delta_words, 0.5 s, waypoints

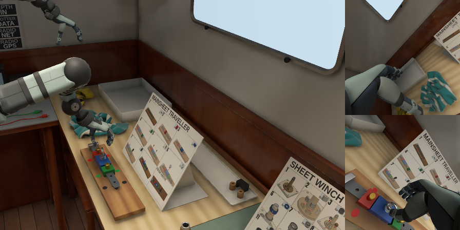R -262 710 1160, 0 100 0, 94 0 33, 38, tips 12 13 105, 17 64 105, 3 65 105, -10 65 102. L -424 381 1431, 0 100 0, -80 0 -60, 81, tips 13 10 103, 18 -89 104, 3 -89 105, -11 -90 102. Base. Camera 1660, 1 45 89, 100 -3 0

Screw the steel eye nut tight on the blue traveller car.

R left 2 down 17 cw 5 close 22t501513500i500491500m500488500r500488500 L right 0 B500500500
